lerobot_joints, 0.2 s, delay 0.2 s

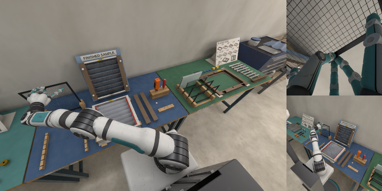R joints -54 70 44 -103 56 116, 746 588 316, 100 -1 -5, 5 0 100, 1, tips 0 -8 146, 101 -33 139, 5 6 147, -6 8 148, -103 -34 138. Torso joints 753. Base. Camera 13 160 845, 59 -26 -76, -40 -92 0
{"j1.pos": -53.6, "j2.pos": 69.6, "j3.pos": 43.9, "j4.pos": -102.8, "j5.pos": 56.4, "j6.pos": 116.3, "grip.pos": 1, "thumb_x.pos": 0.0, "thumb_y.pos": -8.1, "thumb_z.pos": 145.9, "index_x.pos": 101.4, "index_y.pos": -32.8, "index_z.pos": 138.8, "middle_x.pos": 5.3, "middle_y.pos": 5.6, "middle_z.pos": 146.9, "ring_x.pos": -5.6, "ring_y.pos": 8.1, "ring_z.pos": 147.8, "little_x.pos": -103.1, "little_y.pos": -33.7, "little_z.pos": 137.5, "t1.pos": 753.3, "forward.pos": 0.0, "left.pos": 0.0, "turn_left.pos": 0.0}

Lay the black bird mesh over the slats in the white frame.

{"j1.pos": -53.5, "j2.pos": 67.4, "j3.pos": 44.7, "j4.pos": -101.9, "j5.pos": 56.0, "j6.pos": 114.8, "grip.pos": 11, "thumb_x.pos": 0.0, "thumb_y.pos": 16.6, "thumb_z.pos": 127.6, "index_x.pos": 99.2, "index_y.pos": -32.6, "index_z.pos": 140.1, "middle_x.pos": -10.3, "middle_y.pos": -14.5, "middle_z.pos": 129.5, "ring_x.pos": 8.6, "ring_y.pos": -13.6, "ring_z.pos": 128.9, "little_x.pos": -95.6, "little_y.pos": -30.6, "little_z.pos": 142.9, "t1.pos": 753.5, "forward.pos": 0.1, "left.pos": 0.2, "turn_left.pos": 0.0}
